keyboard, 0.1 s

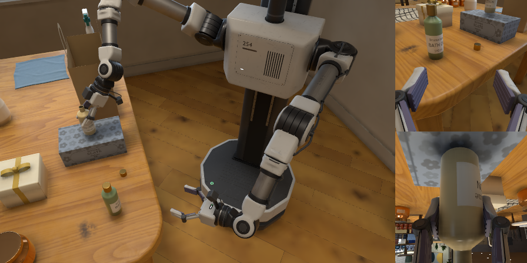R -424 758 818, -55 75 -37, 56 0 -83, 45. L -52 818 513, -90 10 42, 42 -1 91, 82. Camera 919, 0 71 71, 100 -1 0

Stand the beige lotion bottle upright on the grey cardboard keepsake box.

R> x10
